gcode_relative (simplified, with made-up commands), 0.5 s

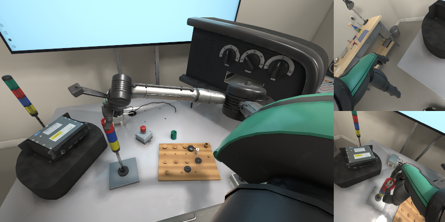R 511 -162 1112, 11 31 -95, 91 -40 -3, 19, tips 17 24 106, 17 70 107, 6 45 65, -10 42 57, -22 41 52. L 449 280 1018, -1 0 -100, -82 -57 1, 96, tips 15 12 123, 21 -106 124, 4 -106 125, -13 -107 122, -28 -104 102. Base. Head -42 38. Camera 67 -58 1487, 58 -53 -62, -67 -74 0

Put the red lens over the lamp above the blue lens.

T1 G91 G1 X0.0 Y0.2 Z-1.1 A0.0 B0.0 C0.0 S20.5
T1 M100 (thumb) -0.2 -4.7 0.9
T1 M100 (index) -0.5 4.8 1.0
